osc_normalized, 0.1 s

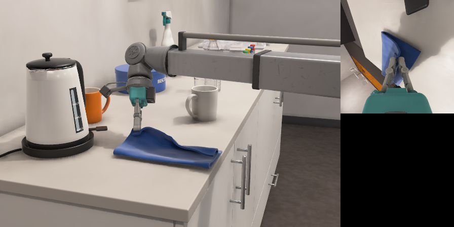R 595 -683 50, 29 52 -81, -40 -70 -59, 4. Camera 962 282 396, -41 -86 -29, -90 43 -1

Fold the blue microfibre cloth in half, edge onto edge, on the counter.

[-0.015, -0.029, -0.023, -0.055, 0.036, -0.003, 0.83]
